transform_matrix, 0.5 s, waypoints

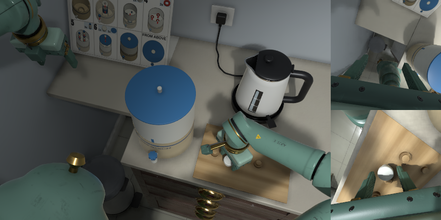R 404 -285 41, -1 0 -100, 81 58 -1, 50. L 503 199 343, 17 1 -98, 0 -100 -1, 80. Camera 60 -184 919, 49 12 -86, 14 -99 -6
right matrix: -0.582 0.813 -0.005 0.404 0.813 0.582 -0.002 -0.285 0.001 -0.005 -1.000 0.041; gripper: 0.050
left matrix: 0.985 -0.003 0.174 0.503 -0.004 -1.000 0.006 0.199 0.174 -0.007 -0.985 0.343; gripper: 0.080

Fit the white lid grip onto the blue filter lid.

right matrix: -0.583 0.813 -0.004 0.404 0.813 0.583 -0.002 -0.284 0.001 -0.005 -1.000 0.034
